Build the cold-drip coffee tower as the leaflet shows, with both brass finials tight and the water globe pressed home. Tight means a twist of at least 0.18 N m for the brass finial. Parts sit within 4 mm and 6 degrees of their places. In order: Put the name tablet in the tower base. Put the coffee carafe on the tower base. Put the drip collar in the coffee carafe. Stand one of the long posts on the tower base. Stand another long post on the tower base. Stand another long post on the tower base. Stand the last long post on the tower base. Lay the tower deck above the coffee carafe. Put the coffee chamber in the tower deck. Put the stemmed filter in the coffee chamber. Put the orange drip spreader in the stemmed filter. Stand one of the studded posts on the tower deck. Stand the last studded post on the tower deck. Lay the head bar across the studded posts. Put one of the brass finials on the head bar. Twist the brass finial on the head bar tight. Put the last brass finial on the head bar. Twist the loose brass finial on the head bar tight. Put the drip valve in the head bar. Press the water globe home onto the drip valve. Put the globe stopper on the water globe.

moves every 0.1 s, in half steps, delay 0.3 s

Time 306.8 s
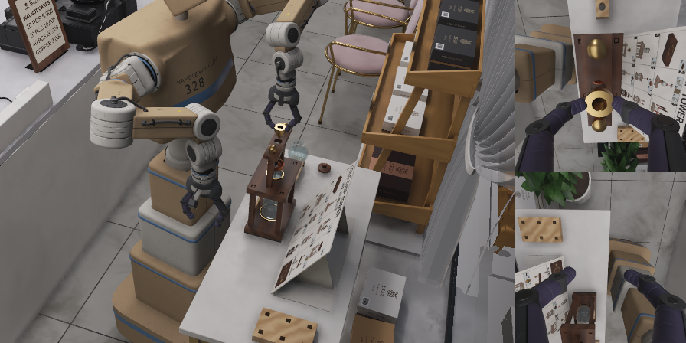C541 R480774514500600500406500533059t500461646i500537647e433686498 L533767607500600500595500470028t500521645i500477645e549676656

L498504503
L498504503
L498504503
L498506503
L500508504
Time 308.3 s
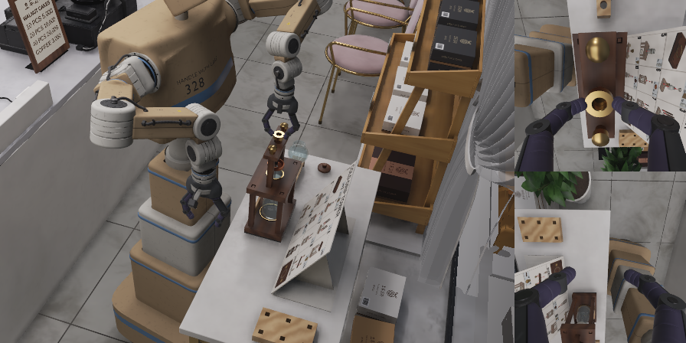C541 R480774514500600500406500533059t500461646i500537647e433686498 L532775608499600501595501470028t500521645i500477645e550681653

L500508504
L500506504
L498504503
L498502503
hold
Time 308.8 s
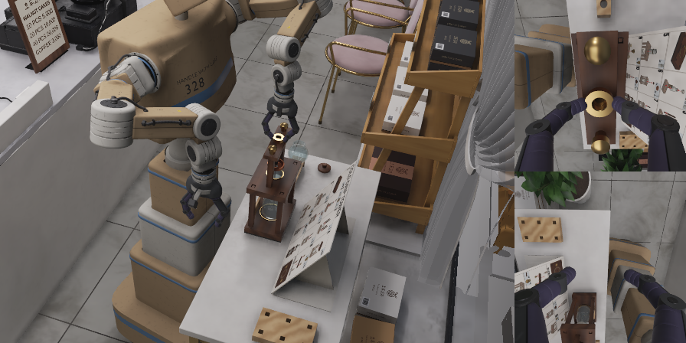C541 R480774514500600500406500533059t500461646i500537647e433686498 L532777608499600501595501470028t500521645i500477645e551683653

hold
L498498503
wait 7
Lt500473487i500539481
Lt500487495i500519494
Lt500501500i500500501
Lt500503500i500498500
Lt500504500i500496500
hold
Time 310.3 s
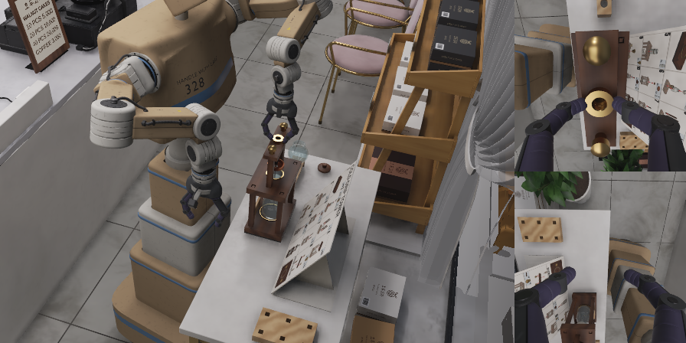C541 R480774514500600500406500533059t500461646i500537647e433686498 L532778608499600501595501470029t500522645i500477646e551683652

hold
Lt500501500
Lt500504501i500497501
L500484507t500506501i500495501
L504466512t500504501i500497501
L513478536500496500500t500514500i500486500
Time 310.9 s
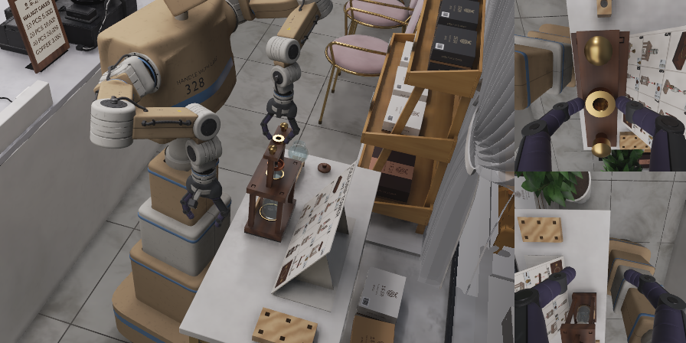C541 R480774514500600500406500533059t500461646i500537647e433686498 L532778608499600501595501470038t500527645i500473646e551683652

L524510567500492500500t500524500i500476500
L532538588500490500500t500525500i500474500
L535550595500490500500
L532554593500490500500
L532556593500490500500e530536573
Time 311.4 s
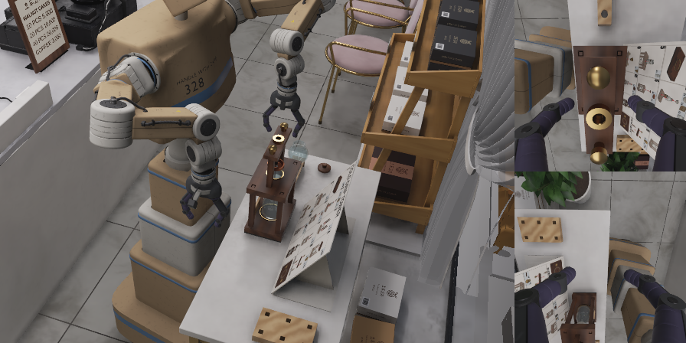C541 R480774514500600500406500533059t500461646i500537647e433686498 L537778619499600500597501474085t500552646i500450647e556683663

L531556590500492500500
L533558591501492498500
L533558591501490498500
L533558591498490499500e509558595
L531558590498490499500e501568602
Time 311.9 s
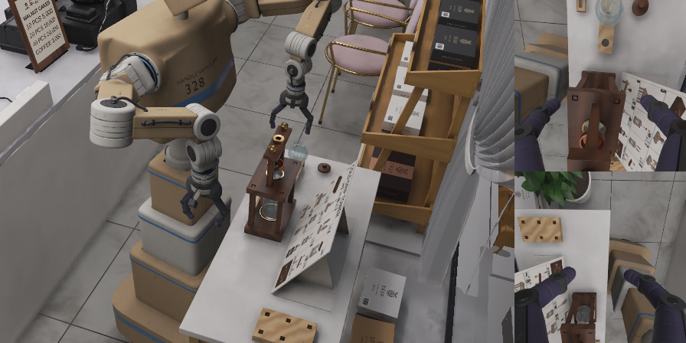C541 R480774514500600500406500533059t500461646i500537647e433686498 L544792640499600500598501481100t500559646i500442647e563691679

L532562588501490498500e493568599
L529566582501490498500e483562584
L526572575501492498500e480560574
L521580565499494497500
L518580551499494497500
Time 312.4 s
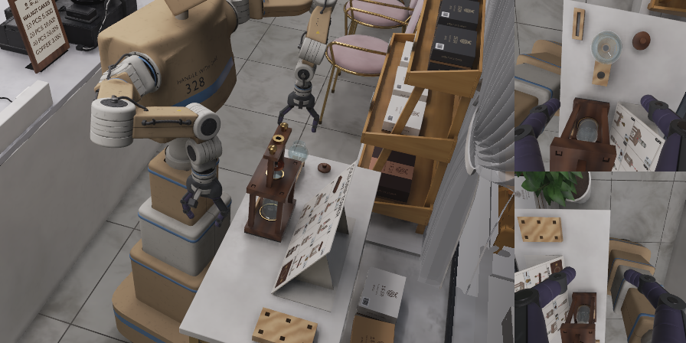C541 R480774514500600500406500533059t500461646i500537647e433686498 L553808663499600500599501490100t500559646i500442647e564706704

L511568532
L505552515
L500530504
hold
hold
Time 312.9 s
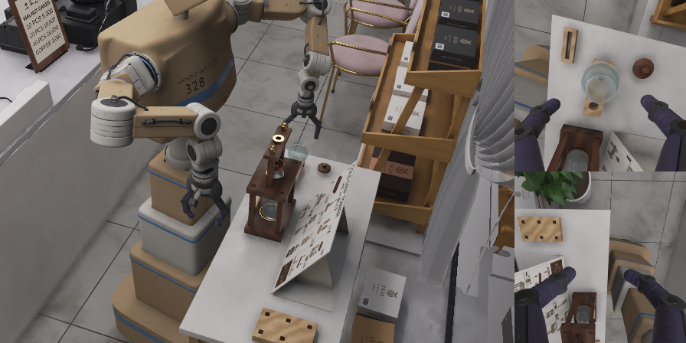C541 R481774514500600500406500533059t500461646i500537647e433686498 L558827676499600500600501495100t500559646i500442647e560719716

hold
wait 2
L498498499
L497498498
L497498498
hold
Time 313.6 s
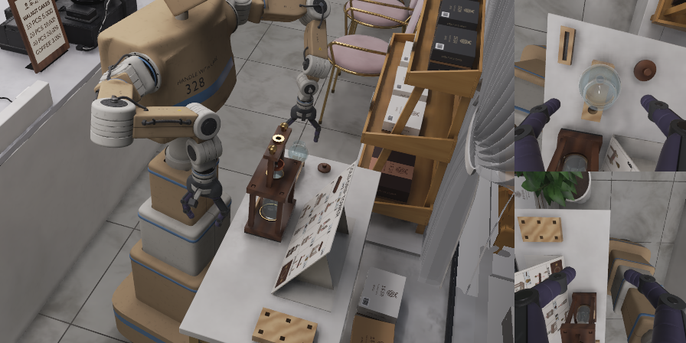C541 R481774514500600500406500533059t500461646i500537647e433686498 L558830676500600500600500495100t500559646i500442647e560722716

hold
L497514501
L498532499
L498544499
L498550499
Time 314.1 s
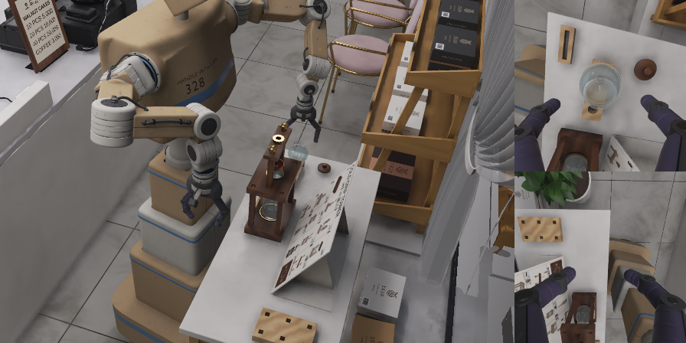C541 R481774514500600500406500533059t500461646i500537647e433686498 L558830675500600500600500495100t500559646i500442647e560722715

L497548501e493538489
L499542502t500494500i500504500e492536490
L498532503
L497520501i500504500
L497508501t500502500i500501500
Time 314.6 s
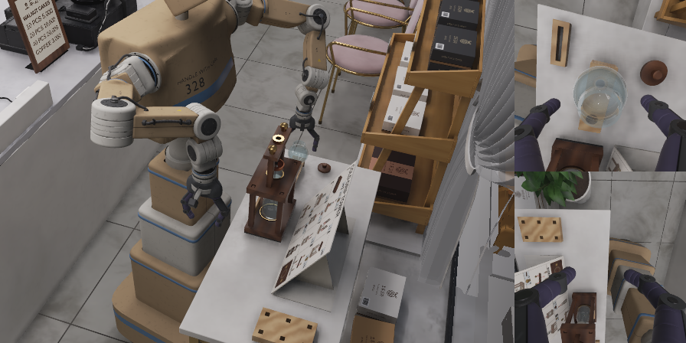C541 R481774514500600500406500533059t500461646i500537647e433686498 L558842675500600500600500495100t500559646i500442647e559730711

Lt500493501i500514501
Lt500499500i500502500
Lt500492500i500514500
Lt500500499i500502499
Lt500492499i500508499
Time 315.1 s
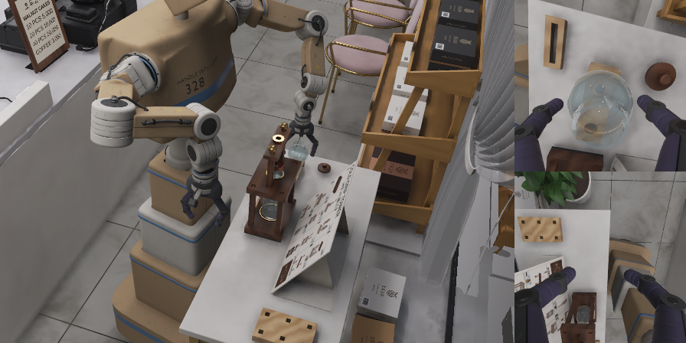C541 R481774514500600500406500533059t500461646i500537647e433686498 L558847675500600500600500495084t500551647i500451647e558733710

Lt500498500i500507499
Lt500484499i500528495
Lt500471496i500545487
Lt500466493i500549483
Lt500461491i500551481
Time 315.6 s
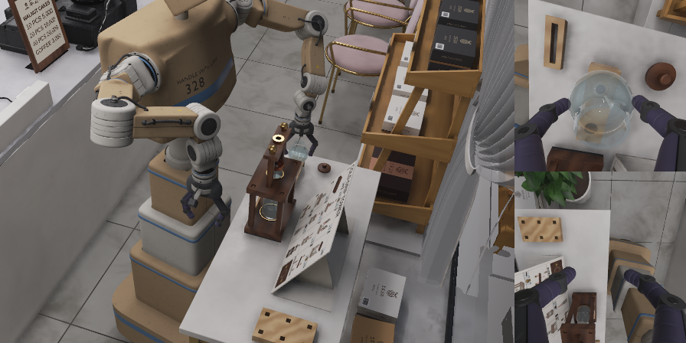C541 R481774514500600500406500533059t500461646i500537647e433686498 L558847675500600500600500495076t500548646i500455647e558733710

hold
hold
L497478501
L498458499
L498440499
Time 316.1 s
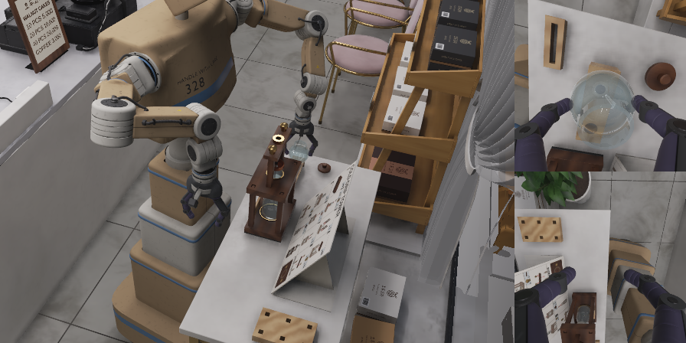C541 R481774514500600500406500533059t500461646i500537647e433686498 L558847675500600500600500495072t500547646i500459646e558733710

L498430499
L500412500
L499394502
L499382502
L497378501
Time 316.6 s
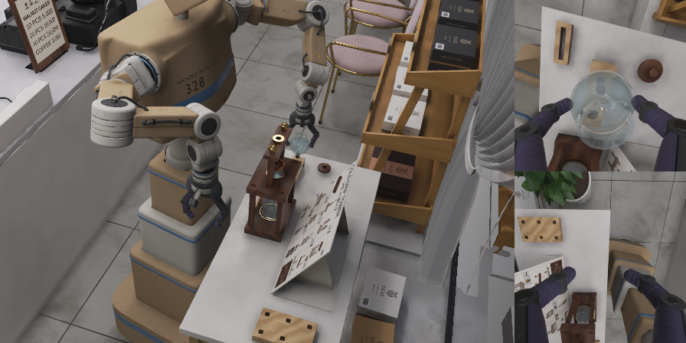C541 R481774514500600500406500533059t500461646i500537647e433686498 L558834675500600500600500495072t500547646i500459646e559727714

L498380499e498438515
Re504500500 L499378497e496434510
L497380493e497430501
L492380483e500420493
L485384467e502406471
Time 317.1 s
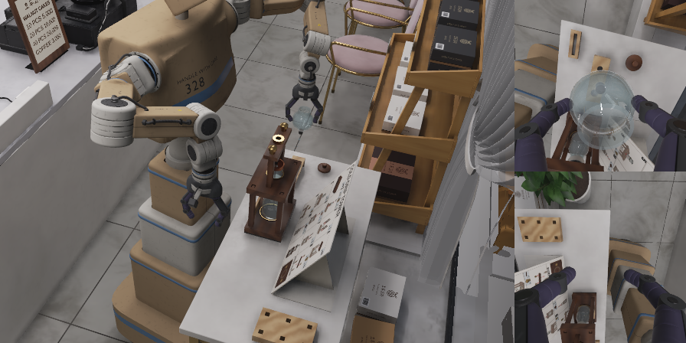C541 R481774514500600500406500533059t500461646i500537647e433686498 L558802675501600499600499495072t500547646i500459646e557709723

L479394454e502402452
L472404438e501402434
L467412423e499412422
L463428411501500503500e499428410
L460440402e497442402
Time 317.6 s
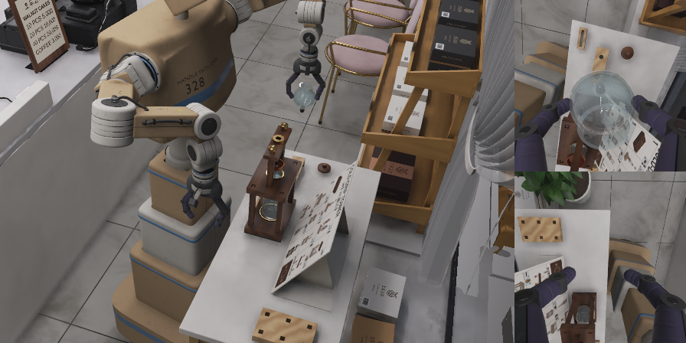C541 R481774514500600500406500533059t500461646i500537647e433686498 L555776668501600499600499495071t500547646i500459646e557691719

L457448398e493452397
L455452397e488460398
L457454398e482466400
L455456397e475470400
L455462397e469476401
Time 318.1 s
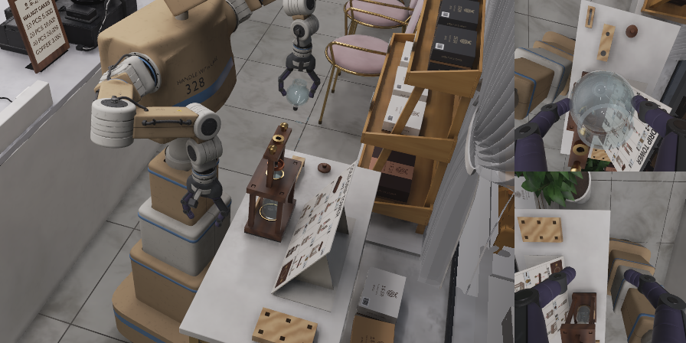C541 R481774514500600500406500533059t500461646i500537647e433686498 L545759641500600500600500495071t500547646i500459646e555671691

L455472397e465486401
L461498408e468502407
L466524422
L478538451
L493536481
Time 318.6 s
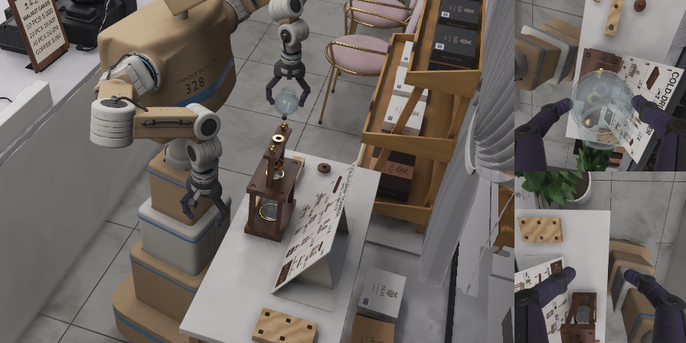C541 R480774514500600500406500533059t500461646i500537647e433686498 L535751617500600501600500495071t500547646i500459646e549665670

L497522501
L499508506
hold
hold
L499496502
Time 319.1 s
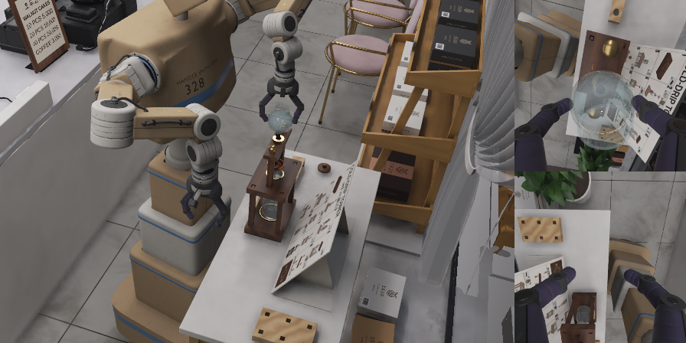C541 R481774514500600500406500533059t500461646i500537647e433686498 L531759607500600500600500495071t500547646i500459646e546670657

hold
L500500504499500497500
L499504506498500492500
L497504505499500490500
hold
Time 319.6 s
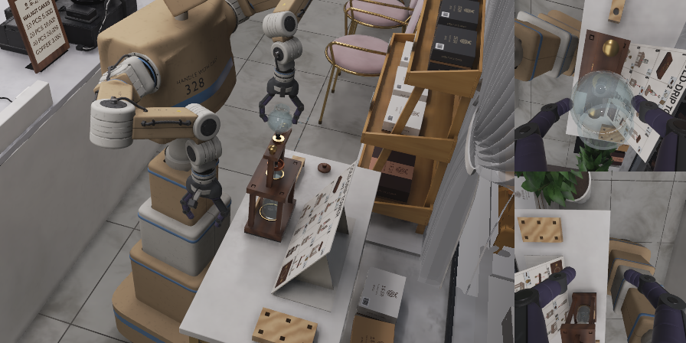C541 R480774514500600500406500533059t500461646i500537647e433686498 L531759607500600500600500495071t500547646i500459646e546670657

hold
hold
L500498504
hold
hold
L499498506
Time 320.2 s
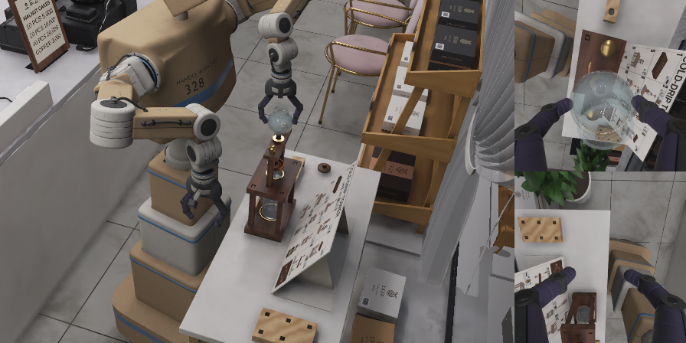C541 R480774514500600500406500533059t500461646i500537647e433686498 L531760607505600500600495495071t500547646i500459646e545670656

L497500508
hold
L500498504
hold
hold
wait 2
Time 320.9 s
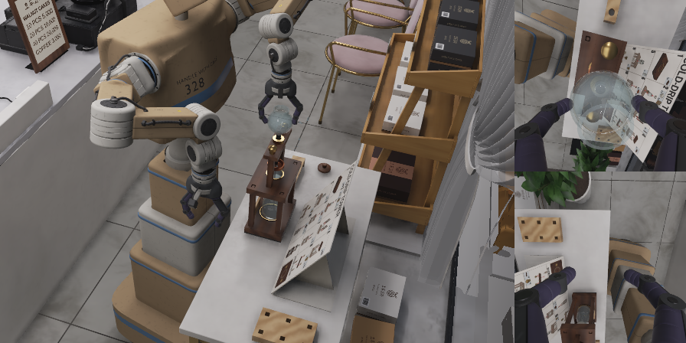C541 R480774514500600500406500533059t500461646i500537647e433686498 L531761608505600500600495495071t500547646i500459646e546670656

L500500504
L500502504
L498502503
L498502503
L498504503
L498506503
L500508504
L500506504
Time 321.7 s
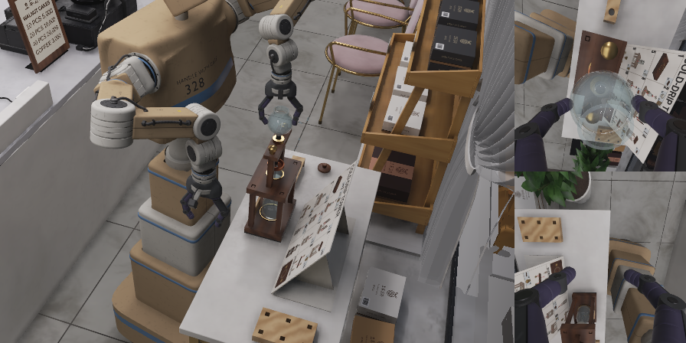C541 R480774514500600500406500533059t500461646i500537647e433686498 L531762608505600499600495495071t500547646i500459646e546671656

L500506504
L498506503
L498506503
L498506503
L498506503
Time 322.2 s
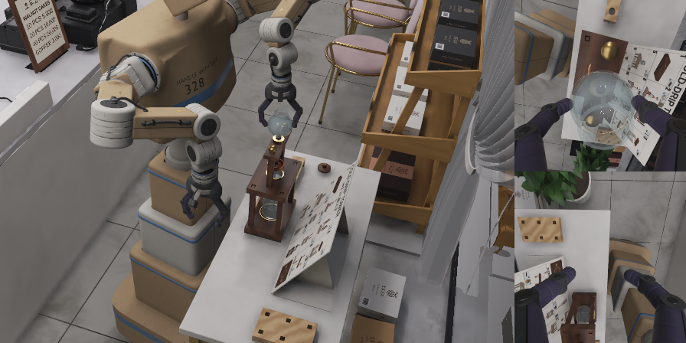C541 R480774514500600500406500533059t500461646i500537647e433686498 L531764608504600500600496495071t500547646i500459646e547672655

L500508504
L500508504
L500508504
hold
L500498504500500500500
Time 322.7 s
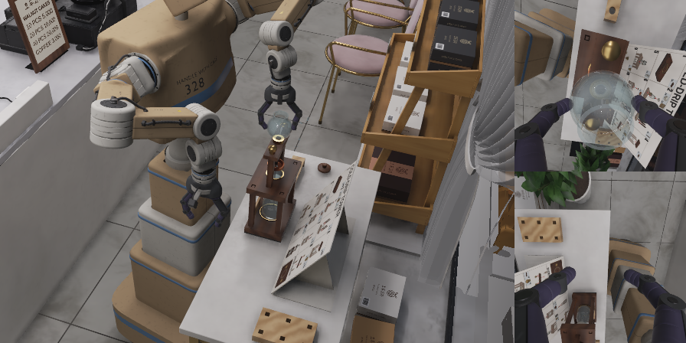C541 R480774514500600500406500533059t500461646i500537647e433686498 L531767608505600499600495495071t500547646i500459646e547674654

hold
hold
L498498503
hold
hold
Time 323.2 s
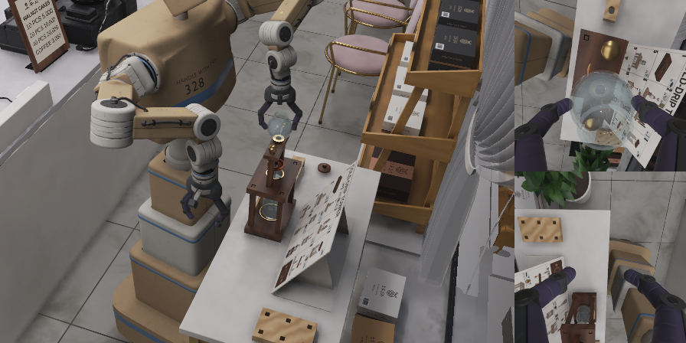C541 R480774514500600500406500533059t500461646i500537647e433686498 L531767608505600499600495495071t500546646i500459646e547674654

L500498504
L500496504
L500494504
L498492503
L498492503
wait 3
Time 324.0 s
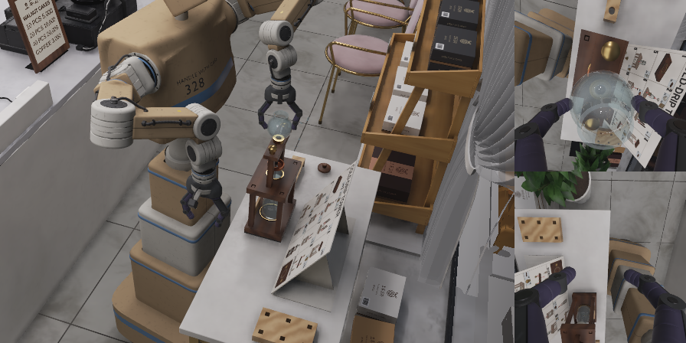C541 R480774514500600500406500533059t500461646i500537647e433686498 L531766608505600499600495495071t500546646i500459646e547673655

hold
L499494502
L499492502
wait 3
L500500504
L500506504t500471495i500541489
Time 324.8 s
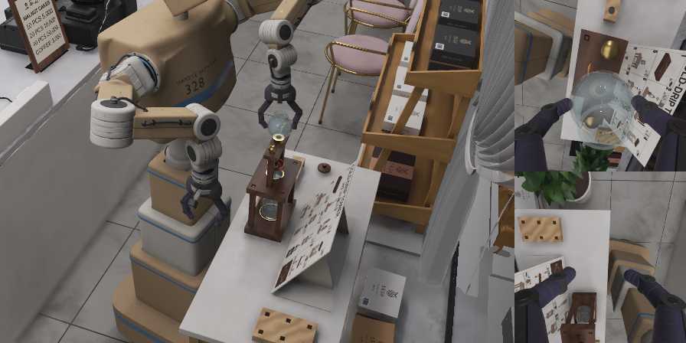C541 R480774514500600500406500533059t500461646i500537647e433686498 L531765608505600499600495495071t500546646i500459646e547673655

Lt500490500i500515499
Lt500501500i500499500
Lt500503500i500497500
Lt500505500i500496500
Lt500507500i500491500
Lt500505500
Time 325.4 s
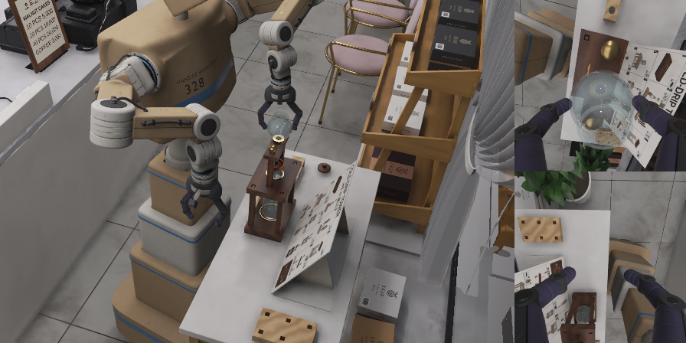C541 R480774514500600500406500533059t500461646i500537647e433686498 L531766608505600499600495495075t500548646i500456646e547674654

Lt500501500i500495500
Lt500498500i500499500
hold
L498494503t500504500i500495500
L498472503
L501446503i500496500
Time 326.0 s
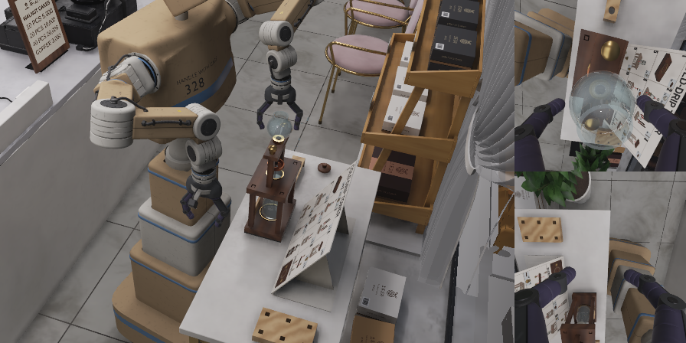C541 R480774514500600500406500533059t500461646i500537647e433686498 L531766608505600499600495495089t500553646i500448646e547674654

L501430503t500501500
L501426506
L508426517502498501500
L520434532502496501500e484456544
L539476555501494503500e504472559
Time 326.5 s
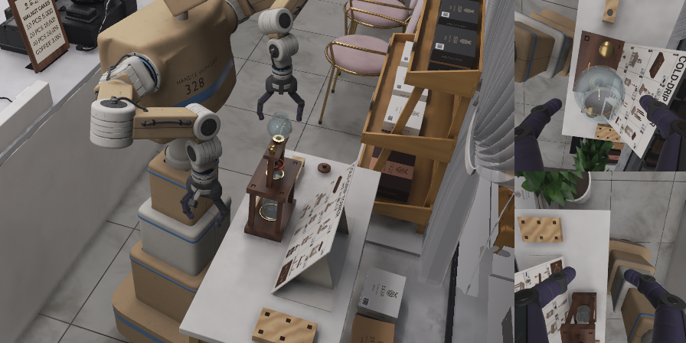C541 R480774514500600500406500533059t500461646i500537647e433686498 L532756608505600499600495495097t500557646i500444647e545669657

L555520574499492502500e530502566
L559552579499492502500e546530562
L559564576502492501500t500493500i500506500
L554570573502492501500t500487500i500512500
L552570572500492500500i500512500
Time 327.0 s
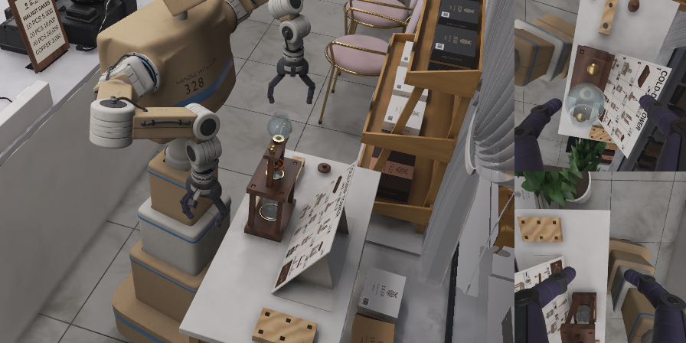C541 R480774514500600500406500533059t500461646i500537647e433686498 L541750620504600499600496500097t500557646i500444647e546662671

L551572574500492500500t500493500i500512500
L554572573500492500500t500497500i500512500
L554570573500492500500t500497500i500512500e522548551
L554570573500492500500t500495500i500512500e522556556
L553570570500492500500t500490500i500512500e520564559
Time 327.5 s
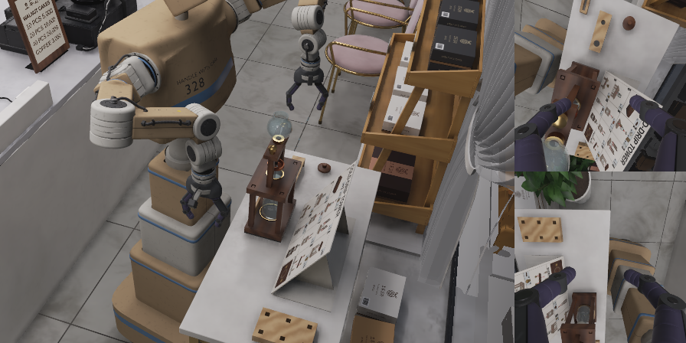C541 R480774514500600500406500533059t500461646i500537647e433686498 L555769638502600500600498507071t500544646i500457647e557674686

L553572570500492500500t500488500i500505500e515572559
L554574573500492500500t500488500i500505500e509576557
L551572569500492500500t500497500i500506499e504570547
L551578567501492498500t500488497i500523493e501568540
L545584561499494497500t500495499i500506499
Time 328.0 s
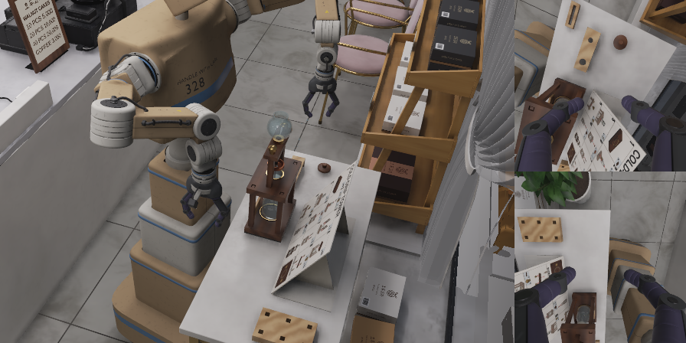C541 R480774514500600500406500533059t500461646i500537647e433686498 L569788656500600500599500514044t500533646i500472647e562690701

L538590552498494499500t500485496i500516495e500566519
L534596544t500503502i500488504e501564503
L527602533499496497500i500489503e503566488
L520608524499496497500e502574478
L510610514e497580470
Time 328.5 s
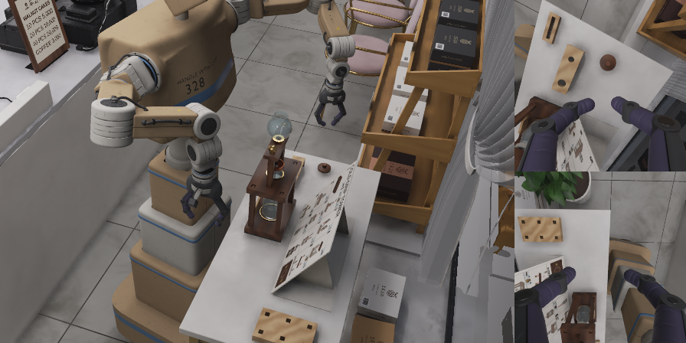C541 R481774514500600500406500533059t500461646i500537647e433686498 L581810672499600500598501519015t500519644i500488643e562707711

L504608505e495578462
L500608500
L498598496
L499576494
L497550493
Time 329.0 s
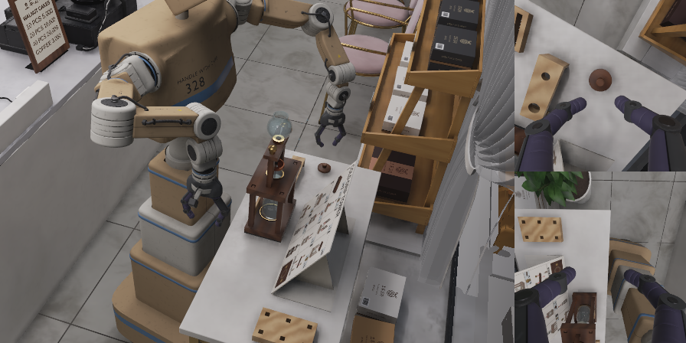C541 R481774514500600500406500533059t500461646i500537647e433686498 L585839678499600501598501521034t500526646i500475647e562725706

L497524493
hold
hold
hold
hold
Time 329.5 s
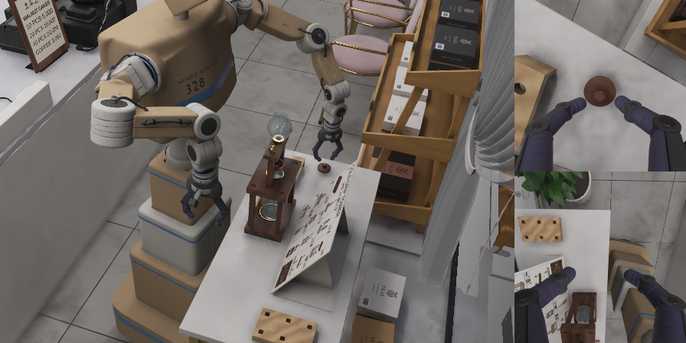C541 R481774514500600500406500533059t500461646i500537647e433686498 L585854677500600500598500521035t500526646i500475647e559739698

hold
hold
L497496498
hold
L498498499
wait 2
L497516501
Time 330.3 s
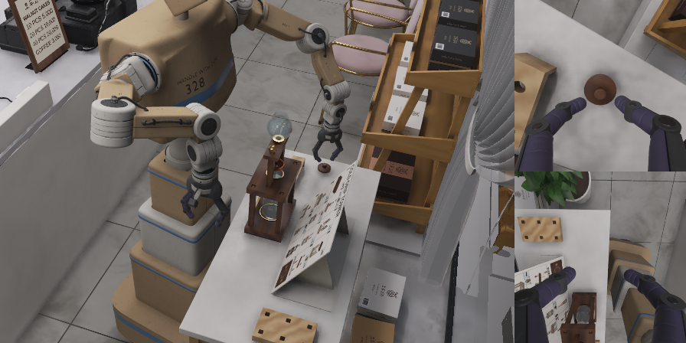C541 R481774514500600500406500533059t500461646i500537647e433686498 L585854676500600500598500521035t500526646i500475647e559739698

L497532501t500496500i500504500
L497534501t500491498i500512497
L499524502t500496500i500504500
L499512502t500489496i500516495
L497502501t500502500i500497501
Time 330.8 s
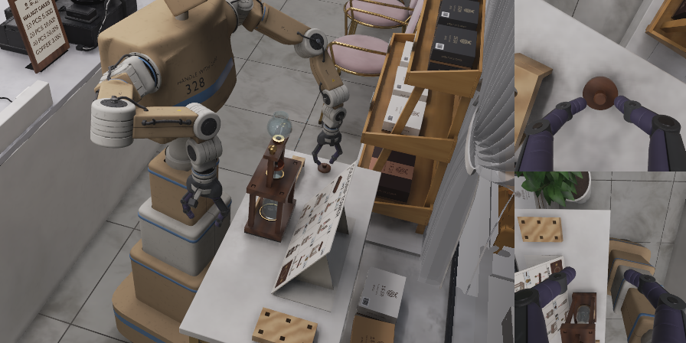C541 R481774514500600500406500533059t500461646i500537647e433686498 L585859676500600500598500521027t500522646i500479646e557744694

Lt500503501
Lt500498500i500503500
Lt500483494i500524490
Lt500472486i500539477
Lt500472484i500539474
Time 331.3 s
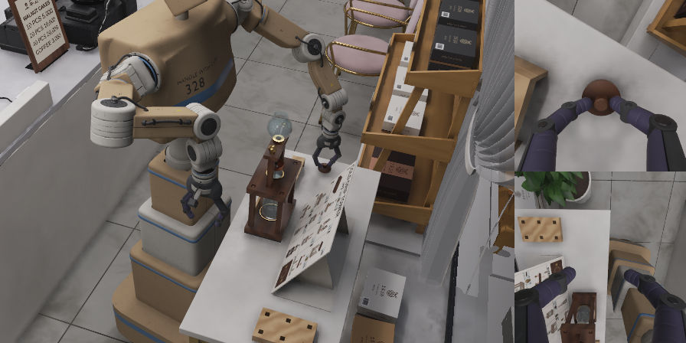C541 R480774514500600500406500533059t500461646i500537647e433686498 L585861676500600500598500521022t500520645i500482646e556746693

Lt500472484i500539474
hold
Lt500473485
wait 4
L499498502
hold
hold
hold
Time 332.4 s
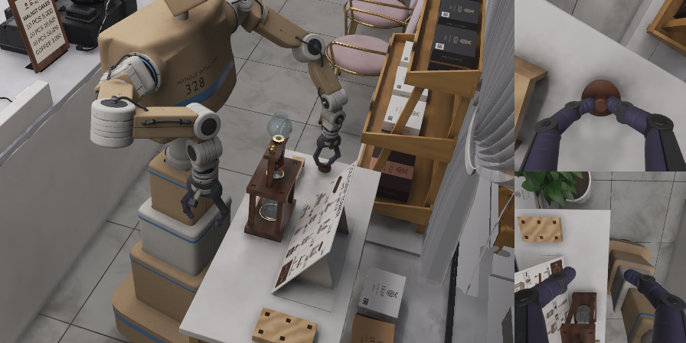C541 R481774514500600500406500533059t500461646i500537647e433686498 L585861676500600500598500521010t500515644i500488644e556746693

L498474503
L498446503
L499416502
L497396501
L497384501
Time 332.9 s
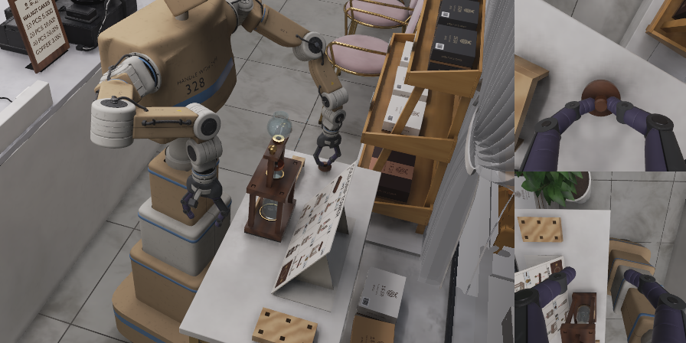C541 R481774514500600500406500533059t500461646i500537647e433686498 L585859677500600500598500521010t500515644i500488644e557745694

L497378498e514418539
L496378495
L491378492
L483382485501502503500
L478384475501504503500
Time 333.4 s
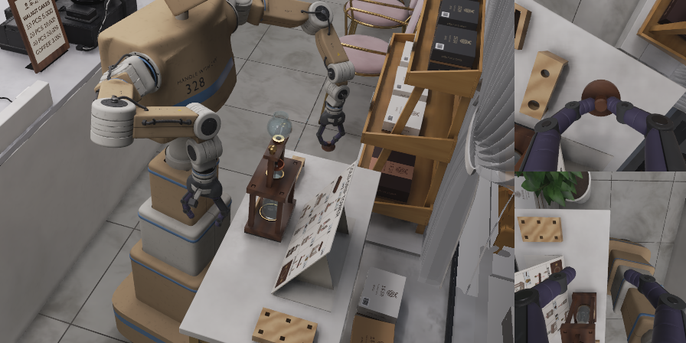C541 R481774514500600500406500533059t500461646i500537647e433686498 L585832676501600500598499521010t500515644i500488644e562725708

L471390463501504503500
L462394455501504503500e503446483
L454400445501506503500e507440469
L448408440502508504500e509434456
L444410430501508503500e506426440
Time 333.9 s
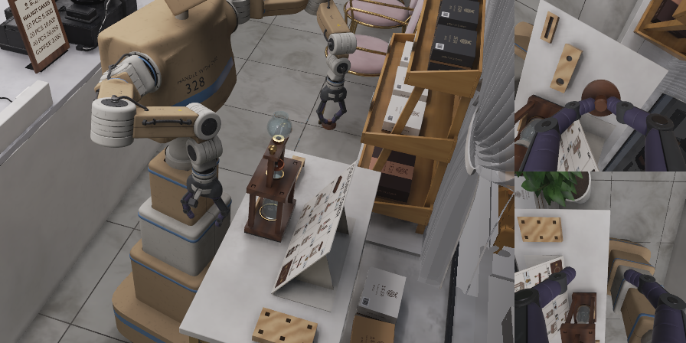C541 R481774514500600500406500533059t500461646i500537647e433686498 L581803670501600499598499519010t500515644i500488644e561709715

L442420431502508501500e502432436
L441420428502508501500e497428432
L440422430501508503500e491432431
L439420427501508503500e483428428
L441422428501508503500e475430430
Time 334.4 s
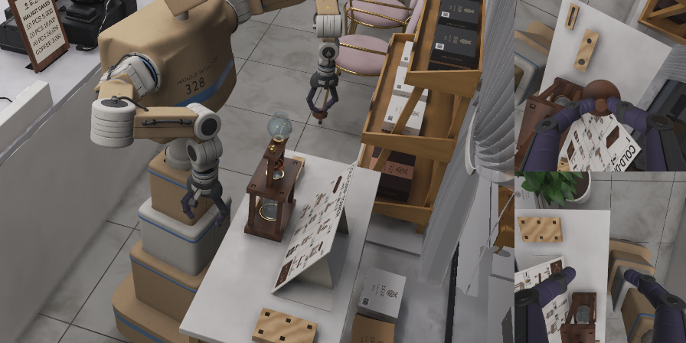C541 R481774514500600500406500533059t500461646i500537647e433686498 L568781654501600500599499513010t500515644i500488644e562692705

L441422428501508503500e471436433
L440422430501508503500
L440420430499508502500
L441422428499508502500e455444437
L439424427499508502500e444442435
